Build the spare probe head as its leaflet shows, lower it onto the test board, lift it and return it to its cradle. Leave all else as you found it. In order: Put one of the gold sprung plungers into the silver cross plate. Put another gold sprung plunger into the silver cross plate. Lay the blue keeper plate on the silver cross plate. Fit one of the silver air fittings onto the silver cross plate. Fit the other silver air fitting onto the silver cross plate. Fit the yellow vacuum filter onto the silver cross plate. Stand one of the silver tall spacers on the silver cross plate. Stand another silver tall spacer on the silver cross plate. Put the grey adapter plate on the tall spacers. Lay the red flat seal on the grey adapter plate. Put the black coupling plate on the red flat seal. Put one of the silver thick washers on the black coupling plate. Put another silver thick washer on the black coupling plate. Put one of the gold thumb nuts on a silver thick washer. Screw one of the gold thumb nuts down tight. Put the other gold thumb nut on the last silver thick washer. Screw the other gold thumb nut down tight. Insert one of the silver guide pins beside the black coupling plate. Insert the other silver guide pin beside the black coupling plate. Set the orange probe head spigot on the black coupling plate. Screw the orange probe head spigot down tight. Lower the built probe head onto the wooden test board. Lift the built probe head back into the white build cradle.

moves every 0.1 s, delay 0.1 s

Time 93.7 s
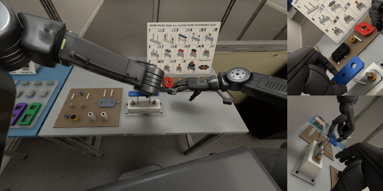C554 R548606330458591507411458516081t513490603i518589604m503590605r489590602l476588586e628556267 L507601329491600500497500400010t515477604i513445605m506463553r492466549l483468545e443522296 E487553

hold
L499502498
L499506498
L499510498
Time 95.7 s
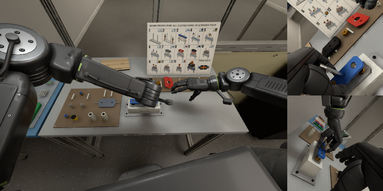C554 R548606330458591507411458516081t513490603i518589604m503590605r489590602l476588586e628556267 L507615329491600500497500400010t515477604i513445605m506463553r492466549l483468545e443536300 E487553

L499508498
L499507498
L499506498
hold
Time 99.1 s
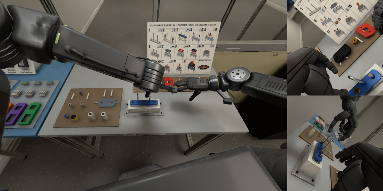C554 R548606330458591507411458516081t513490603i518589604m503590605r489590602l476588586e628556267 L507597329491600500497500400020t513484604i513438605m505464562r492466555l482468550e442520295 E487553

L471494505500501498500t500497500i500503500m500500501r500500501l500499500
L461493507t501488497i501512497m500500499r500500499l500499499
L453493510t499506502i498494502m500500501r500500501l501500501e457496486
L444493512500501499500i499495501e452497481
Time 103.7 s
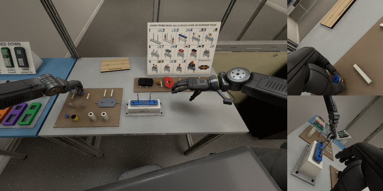C554 R548606330458591507411458516081t513490603i518589604m503590605r489590602l476588586e629556267 L415631352500600500493500400004t512472605i513448605m505464563r492466556l483467550e387552267 E487553

Lm500500497l500500498
Li502516494m500500497r500500498l501500498
Lr500500498
Lm500500497r500500498l501500498
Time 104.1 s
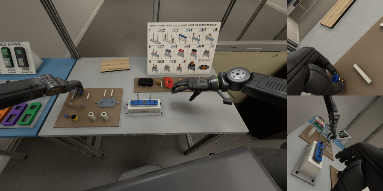C554 R548606330458591507411458516081t513490603i518589604m503590605r489590602l476588586e629556267 L415631352500600500493500400002t512471604i513449605m505463559r492466553l482467548e387552267 E487553

hold
Lm500500497r500500498l500500498
hold
Lm500500498r500500498l501501500
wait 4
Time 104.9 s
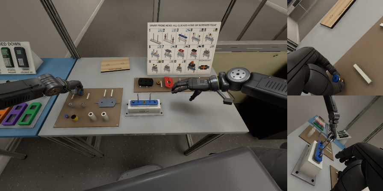C554 R548606330458591507411458516081t513490603i518589604m503590605r489590602l476588586e629556267 L415631352500600500493500400002t512471604i513449605m505463554r492466549l483468545e387552267 E487553

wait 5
L500495499
L500489499
L502481498
L506475496
L515470494500499500500
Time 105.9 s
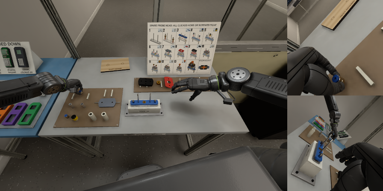C554 R548606330458591507411458516081t513490603i518589604m503590605r489590602l476588586e629556267 L415627352500600500493500400002t512471604i513449605m505463554r492466549l483468545e386551266 E487553

L524467491e499484497
L536467488e502482501
L545468485
L554471482
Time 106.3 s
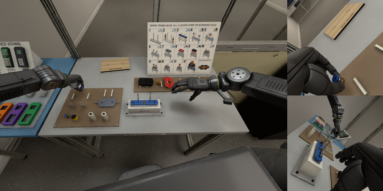C554 R548606330458591507411458516081t513490603i518589604m503590605r489590602l476588586e629556267 L423617349500600500494500400002t512471604i513449605m505463554r492466549l483468545e386546265 E487553

L558474481
L561479480
L562482480e517490522
L563485479e521490526
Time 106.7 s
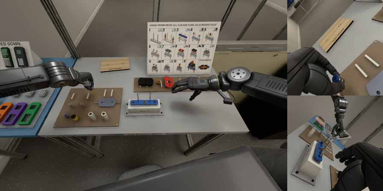C554 R548606330458591507411458516081t513490603i518589604m503590605r489590602l476588586e629556267 L441609344500600500494500400002t512471604i513449605m505463554r492466549l483468545e388542268 E487553

L564487479e525490529
L564490479e530493532
L564492479e533495533
L563494479e536496533
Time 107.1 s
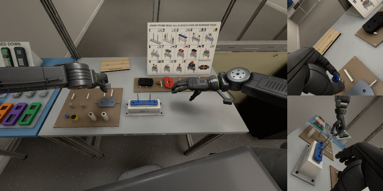C554 R548606330458591507411458516081t513490603i518589604m503590605r489590602l476588586e628556267 L462605337500600500494500400002t512471604i513449605m505463554r492466549l483468545e395540277 E487553

L560496479e539498532
L555499481e539500529
L549502483500501499500e539496525
L539506486e536492520
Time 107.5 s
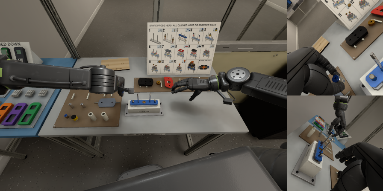C554 R548606330458591507411458516081t513490603i518589604m503590605r489590602l476588586e628556267 L481604331500600500494500400002t512471604i513449605m505463554r492466549l483468545e407538287 E487553

L529509489e529493515
L517512493
L508512496
hold
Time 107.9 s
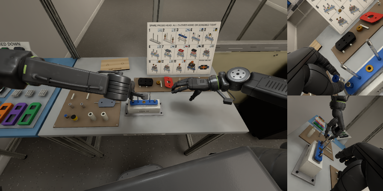C554 R548606330458591507411458516081t513490603i518589604m503590605r489590602l476588586e628556267 L491607328500600500493500400002t512471604i513449605m505463554r492466549l483468545e417537293 E487553

hold
L499501499
hold
hold
L499502498502500499500
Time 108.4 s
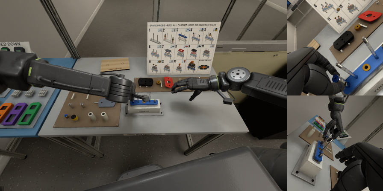C554 R548606330458591507411458516081t513490603i518589604m503590605r489590602l476588586e628556267 L491609328501600500493500400002t512471604i513449605m505463554r492466549l483468545e418538294 E487553

L499504497503500498500
L499505497
L499504497502500499500
L499505498
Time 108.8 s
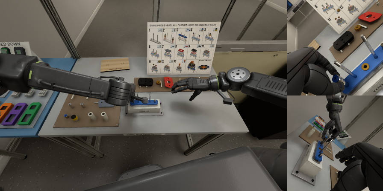C554 R548606330458591507411458516081t513490603i518589604m503590605r489590602l476588586e628556267 L491610328502600503493503400002t512471604i513449605m505463554r492466549l483468545e418539294 E487553

L499505498
L500506499
L499506499
hold
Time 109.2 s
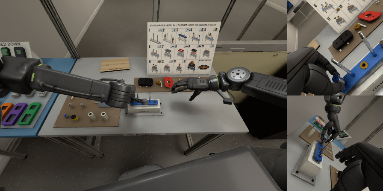C554 R548606330458591507411458516081t513490603i518589604m503590605r489590602l476588586e628556267 L491612328502600503493503400002t512471604i513449605m505463554r492466549l483468545e418541294 E487553

L499502499
hold
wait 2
Lt501491497i501508497l499500500
Lt501500500i500501500l500500501
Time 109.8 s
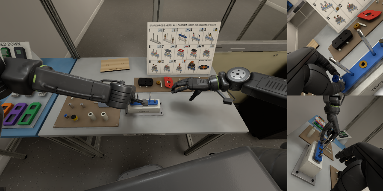C554 R548606330458591507411458516081t513490603i518589604m503590605r489590602l476588586e628556267 L491613328502600503493503400002t512471604i513449605m505463554r492466549l483468545e418542294 E487553

Lt500501500i500499500l501500500
Lt500502500i500499500l501500500
Lt500502500i500498500
Lt500502500i500497500
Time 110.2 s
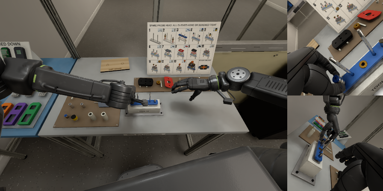C554 R548606330458591507411458516081t513490603i518589604m503590605r489590602l476588586e628556267 L491613328502600503493503400005t512473604i513447605m505463554r492466549l483468546e418542294 E487553

Lt500503500i500497500
Lt500503500i500499500m500501502r500500502l500500501
Lt500503500m500502503l500500503
Lm500501506r499499504l500500502
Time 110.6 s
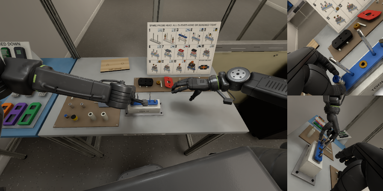C554 R548606330458591507411458516081t513490603i518589604m503590605r489590602l476588586e628556267 L491613328502600503493503400009t512476604i513444605m505464555r492466550l483468546e418542294 E487553

L499497499m500499506r499500503
L499492500499500501500m500498504r500500503l500500501
L499487500498500502500m500499503r500500502l500500501
L499484501497500502500r500500502
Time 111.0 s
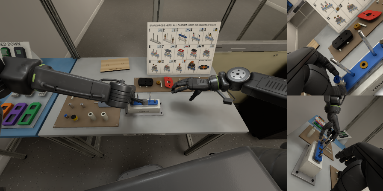C554 R548606330458591507411458516081t513490603i518589604m503590605r489590602l476588586e628556267 L491612328502600502493503400011t512477604i513444606m505464561r492466554l482468548e418541294 E487553

L499486501l500500501e504487499
L499491500
Ll500499501
hold
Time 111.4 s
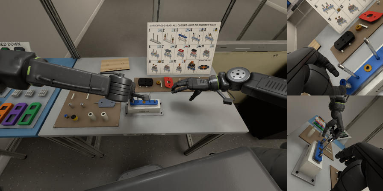C554 R548606330458591507411458516081t513490603i518589604m503590605r489590602l476588586e628556267 L491608329500600500493500400011t512477604i513444605m505464562r492466555l482468549e418537294 E487553

hold
Lt500497500i500503500
Lt500495500i500505500
Li500506500
Lt500495500i500506500
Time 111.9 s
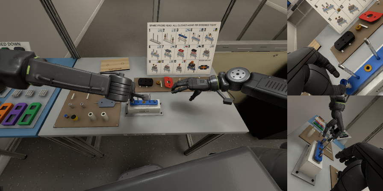C554 R548606330458591507411458516081t513490603i518589604m503590605r489590602l476588586e628556267 L491608328500600500493500400006t512474604i513447606m505464562r492466555l482467550e418537294 E487553

Lt500496500i501506500
Lt500496500i501506500
Lt500496500i501506499
Lt500495500
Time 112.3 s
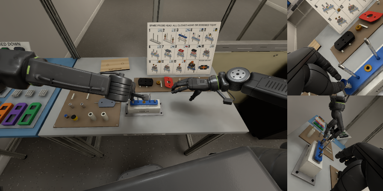C554 R548606330458591507411458516081t513490603i518589604m503590605r489590602l476588586e628556267 L491608328500600500493500400000t513469605i514454606m505464562r492466555l482467550e418537294 E487553

Lt500495500
L499502499i500501500
L499505499t501495498i501505498
L499507499t501488495i502513495m500500498r500500498l500500498
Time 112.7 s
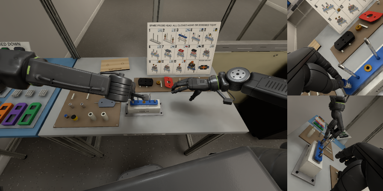C554 R548606330458591507411458516081t513490603i518589604m503590605r489590602l476588586e628556267 L491608329500600500493500400000t512466605i514456606m505464562r492466555l482467550e418537294 E487553

L499508499m500500497l501500498
L499509499t501492497i501509497r500500497
L499512498m500500497l501500498
L499512499t502491497r500500498
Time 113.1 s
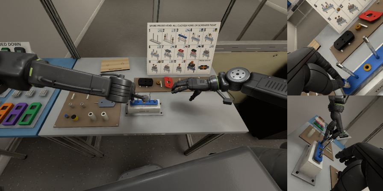C553 R548606330458591507411458516081t513490603i518589604m503590605r489590602l476588586e628556268 L491610329500600501493501400000t512466604i514457605m505464559r492466553l483467548e418538294 E487553

L499512499499500501500t502490497i502510496m500500498r500499498
Lt502490497i502512496m500499498l500499499
Lt502488496i502513495
Lt502487495i502514494r500499498l500499499
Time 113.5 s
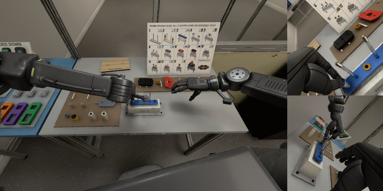C553 R548606330458591507411458516081t513490603i518589604m503590605r489590602l476588586e628556269 L491610330500600501493501400000t512465604i514457605m505463557r492466551l482467546e419539295 E487553

Lt503486495i503515494m500500499l500499499
Lt503485494i503516493m500500498l500500498
Lt502484494i500517492r500499498l500500498
L498510500t504485494l500500499
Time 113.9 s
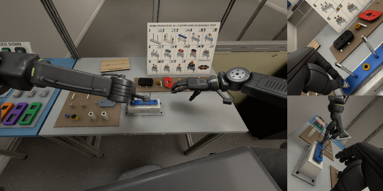C553 R548606330458591507411458516081t513490603i518589604m503590605r489590602l476588586e628556269 L491610329500600500493500400000t510465604i514457605m505463555r492465549l482466545e419539295 E487553

L497507500t503493497i501508496m500500502r500500501l500500501
L498502499t502506500i499492500m500501506r500501504l500501503
L498494499t502514500i498484500m500501507r500502506l500501506
L495486498t502515501i498484500m500500506r500501505
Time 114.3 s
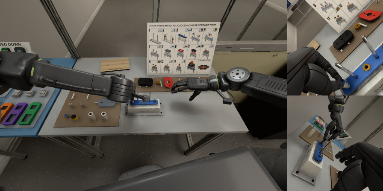C554 R548606330458591507411458516081t513490603i518589604m503590605r489590602l476588586e628556268 L491610329500600500493500400000t511467603i514456605m505463558r492465551l482466546e419539295 E487553

L485479496500502500500t502516501i499484500m500500502r500501504
L472477494500505500500t501506500i500495500m500500501e471484480
L458482491500510500500t500501500i500500501e456486469
L446488491500513500500t500498500i500502500e446490459
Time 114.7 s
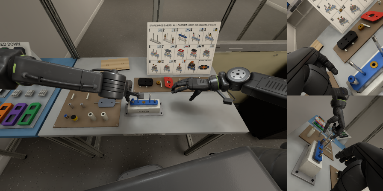C554 R548606330458591507411458516081t513490603i518589604m503590605r489590602l476588586e628556267 L486604328500600500490500401018t513482604i513439605m505464562r492466555l482467550e414535291 E487553

L438494490500514500500i500502500e441495450
L434498489500514500500
L433501489500514500500
L433503488500515500500
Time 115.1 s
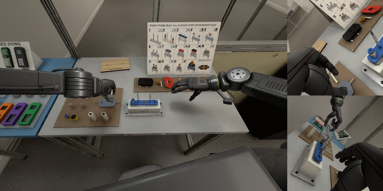C554 R548606330458591507411458516081t513490603i518589604m503590605r489590602l476588586e628556267 L467602325500600500475500403015t513480604i513441605m506464562r492466556l482467550e397533276 E487553

L433505488500515500500
L433507489500515500500e465517437
L433509489500515500500e472521440
L433512490500515500500e477526443
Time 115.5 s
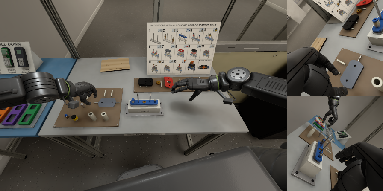C554 R548606330458591507411458516081t513490603i518589604m503590605r489590602l476588586e628556267 L445604322500600500459500409015t513480604i513441605m506464562r492466556l482467550e382537256 E487553

L433515489500515500500
L435518489500515500500
L438521490500515501500
L445524491500515501500
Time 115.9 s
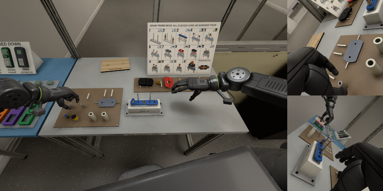C554 R548606330458591507411458516081t513490603i518589604m503590605r489590602l476588586e629556268 L424609319501600500444500417015t513480604i513441605m506464562r492466556l482467550e376545239 E487553

L454526492500515501500
L464527494500514501500
L475527496500512501500
L485525497500509501500
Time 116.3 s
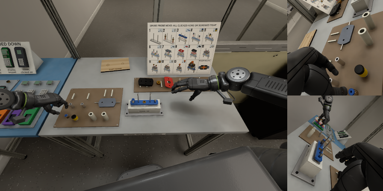C554 R548606330458591507411458516081t513490603i518589604m503590605r489590602l476588586e629556268 L409617317500600500432500427015t513480604i513441605m506464562r492466556l482467550e375549233 E487553

L493519498500506500500
L497513499
hold
L500503499
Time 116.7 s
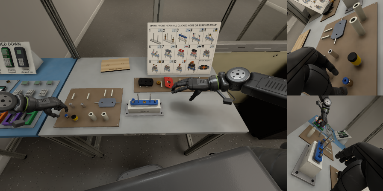C554 R548606330458591507411458516081t513490603i518589604m503590605r489590602l476588586e629556268 L406624316500600499427500432015t513480604i513441605m506464562r492466556l482467550e375552235 E487553

hold
hold
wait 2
L503503499501500501500
L505508499
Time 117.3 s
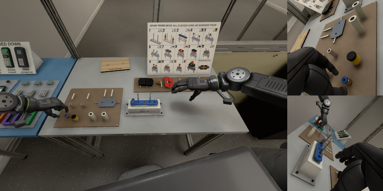C554 R548606330458591507411458516081t513490603i518589604m503590605r489590602l476588586e629556268 L406624316500600499427500432015t513480604i513441605m506464562r492466556l482467550e375552235 E487553

L505513499
L503515500
L502514500
L501511500
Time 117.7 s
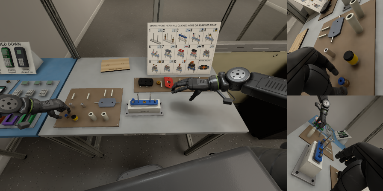C554 R548606330458591507411458516081t513490603i518589604m503590605r489590602l476588586e629556268 L408628316499600500427500432015t513480604i513441605m506464562r492466556l482467550e375553237 E487553

hold
L500503498
hold
hold
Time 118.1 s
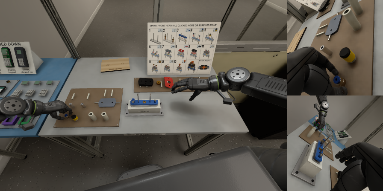C554 R548606330458591507411458516081t513490603i518589604m503590605r489590602l476588586e629556268 L408631316499600500427500432015t513480604i513441605m506464562r492466556l482467550e375553237 E487553

hold
Lt500498500i500503500
Lt500496500i500505500
Li500505500
Lt499496500i500505500
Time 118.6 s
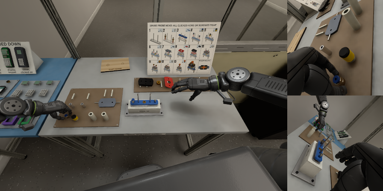C554 R548606330458591507411458516081t513490603i518589604m503590605r489590602l476588586e629556268 L408631316499600500427500432011t513478604i513444605m506464562r492466556l482467550e375553237 E487553

Lt499496500i500505500
Li501506500
Lt500496500i501506500
Lt501497499i501504499
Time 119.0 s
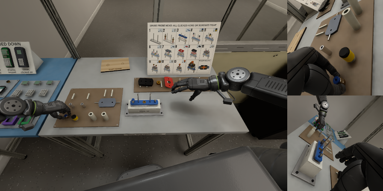C554 R548606330458591507411458516081t513490603i518589604m503590605r489590602l476588586e629556268 L408631316499600500427500432005t512474605i513449606m506464562r492466556l482467550e375553237 E487553

Lt501490497i501510496m500500498r500500498l501500499
Lt502484494i503516493m500500497l501500498
Lt502482494i503517493r500500497
Lt502482493i503517493m500500497l500500498
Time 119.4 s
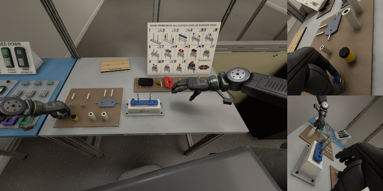C554 R548606330458591507411458516081t513490603i518589604m503590605r489590602l476588586e629556268 L408631316499600500427500432003t513473604i515451605m506464560r492466554l483467548e375553237 E487553

Lt502482494m500500497r500500498l500500498
Lr500500498
Lm500500497r500500498l500500498
hold
Lt503483494m500500497r500500498l500500498
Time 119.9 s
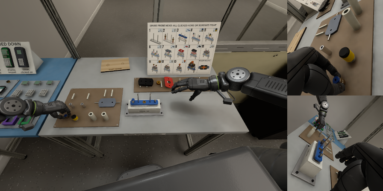C554 R548606330458591507411458516081t513490603i518589604m503590605r489590602l476588586e629556268 L408631316499600500427500432003t512472604i514451605m506463556r492467551l482467546e375553237 E487553

Ll501501500
Lm500500499
hold
hold
